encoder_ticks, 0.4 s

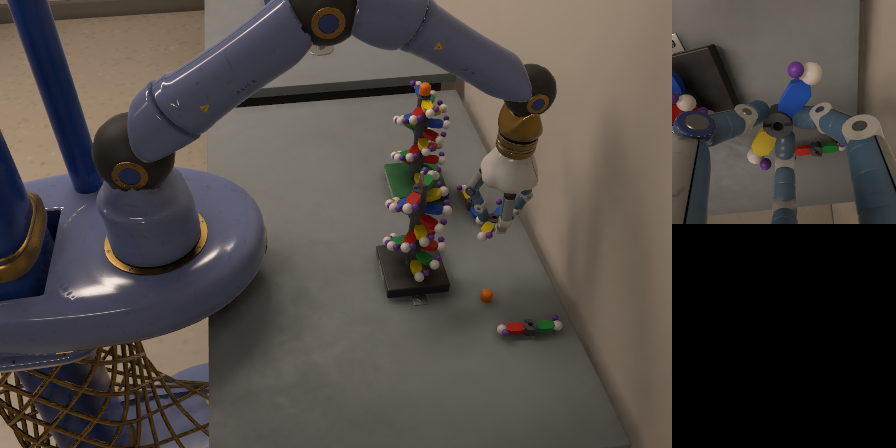R joints 3 47 2 77 -2 58 43, 616 -17 900, -2 0 -100, 73 -68 -1, 18, tips 0 -22 146, 12 8 144, -12 8 144. Torso joints 535. Base. Camera 229 -787 1675, 11 72 -69, 99 -15 0
2082,2582,2071,2919,2028,2705,2532,18,0,-22,146,12,8,144,-12,8,144,535,0,0,2048

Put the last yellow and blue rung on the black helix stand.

2105,2522,2112,2866,1999,2836,2359,3,0,-10,141,12,4,143,-6,-3,139,535,0,0,2048
